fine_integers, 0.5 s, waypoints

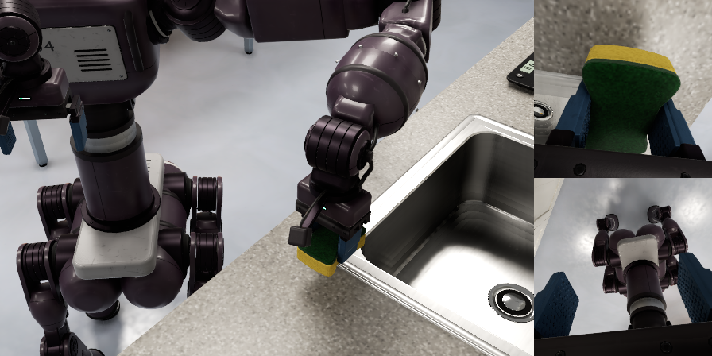R 459 19 1110, 0 0 -100, 0 -100 0, 94. L 570 430 979, 0 0 -100, -71 -71 0, 51. Camera 1215 300 1633, -77 5 -63, 7 100 -1
45866,1885,110972,-31412,1,7,9400,57033,43014,97933,29006,-12037,5,5052

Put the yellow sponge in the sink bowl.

45872,1888,110952,-31411,-1,14,9400,55825,50096,98565,29012,-12036,3,4881
